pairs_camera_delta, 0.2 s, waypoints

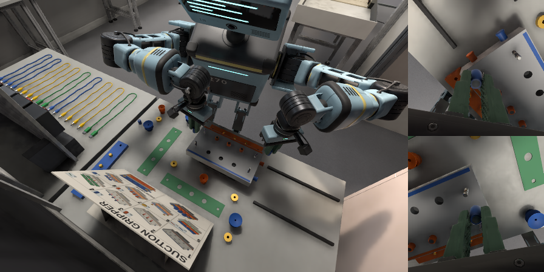R -35 -32 701, -5 58 81, -78 -53 33, 14. L 232 50 653, -3 58 82, -98 14 -14, 14. Base. Camera 729, 3 -58 -82

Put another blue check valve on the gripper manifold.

R: position x=+0 y=+0 z=+0 rotation rx=-0.1 ry=+0.1 rz=-0.1 grip=-7 | L: position x=+0 y=+0 z=+0 rotation rx=+0.0 ry=+0.1 rz=-0.1 grip=-7 | base forward=+4 left=+3 turn_left=+1.8
